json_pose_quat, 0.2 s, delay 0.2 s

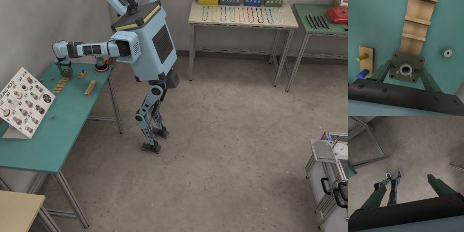R 330 -332 992, 0 1 -100, 0 -100 -1, 110. L 627 224 867, 0 0 -100, 98 19 0, 76. Base. Camera -827 1626 2107, 25 -67 -70, -94 -34 -2
{"right": {"position": [0.330, -0.332, 0.992], "rotation": [0.006, -1.000, 0.000, 0.002], "gripper": 0.110}, "left": {"position": [0.627, 0.224, 0.867], "rotation": [0.000, -0.637, -0.771, -0.003], "gripper": 0.076}, "base": [0.000, 0.000, 0.000]}

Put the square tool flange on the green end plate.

{"left": {"position": [0.578, 0.180, 0.908], "rotation": [0.002, -0.731, -0.683, 0.000], "gripper": 0.066}}
